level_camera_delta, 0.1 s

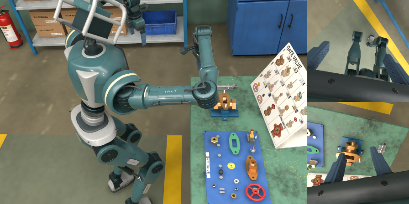R 135 951 1080, 0 100 0, -34 0 94, 49. L -165 909 1329, 0 100 0, 53 0 -85, 110. Base. Camera 1196, -7 72 69, 100 9 0

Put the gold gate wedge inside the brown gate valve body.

R533521462499508500482 L500500500 B500500500
